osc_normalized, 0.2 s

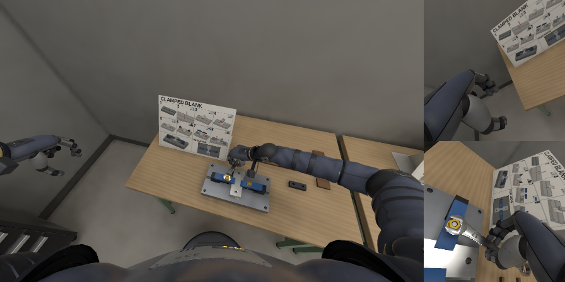R 483 -121 98, 6 1 -100, 56 83 4, 13, tips 15 30 125, 24 58 125, 6 57 125, -10 43 56, -22 42 51. L 351 429 364, 0 0 -100, -98 18 0, 49, tips 15 -15 124, 24 -78 125, 6 -79 125, -10 -40 66, -21 -39 60. Base. Camera 124 -1 771, 59 -1 -80, -1 -100 0

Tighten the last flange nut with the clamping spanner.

[-0.025, -0.034, 0.002, 0.014, -0.005, -0.128, 0.99, 0.000, 0.000, 0.000, 0.000, 0.000, 0.000, 0.000, 0.000, 0.000, 0.000, 0.000, 0.000, 0.000, 0.000, 0.000, 0.000, 0.000, 0.000, 0.000, 0.000, 0.000, -0.02, 0.000, 0.000, 0.000, 0.000, 0.000, 0.000, 0.000, 0.000, 0.000, 0.000, 0.000, 0.000, 0.000, 0.000, 0.000, 0.000, 0.000, 0.000]
